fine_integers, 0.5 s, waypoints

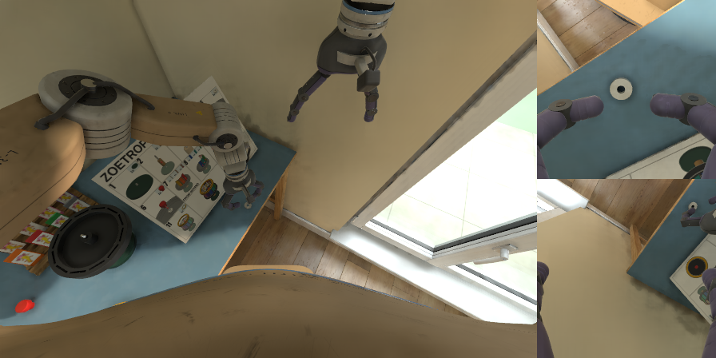R 392 -120 1103, 0 0 -100, 0 100 0, 126, tips 0 -74 146, 0 74 147. L 358 70 775, -12 -7 -99, -51 86 0, 35, tips 0 26 130, 0 -25 131. Base. Camera 87 -1 1388, 50 0 -86, 0 -100 0
39183,-12008,110322,-5,-31396,33,12610,0,-7440,14611,0,7365,14673,35775,6991,77480,7879,-29028,493,3471,0,2602,12969,0,-2529,13074,0,0,0

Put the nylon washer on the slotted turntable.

39188,-12031,110337,6,-31389,46,12610,0,-7438,14612,0,7361,14675,36373,6389,77280,7860,-29156,544,3445,0,2614,12977,0,-2554,13077,16,-5,-6
